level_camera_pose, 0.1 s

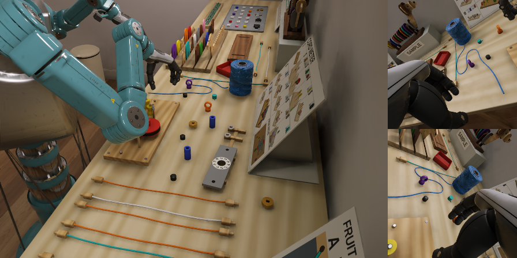R -109 515 968, 0 100 0, 85 0 53, 58, tips 15 10 125, 21 84 126, 4 84 125. L -236 480 1187, 1 100 0, -98 0 -19, 32, tips 15 -23 124, 22 -70 125, 4 -71 125. Base. Camera 643, -1 59 81, 100 1 0
R473629492500600500585500553058t500500500i500500500m500500500 L441620547501600500402500481032t500500500i500500500m500500500 B500500500

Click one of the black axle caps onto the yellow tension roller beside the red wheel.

R474628492500600500584500555070t500494500i500506500m500506500 L441620547500600500402500481032
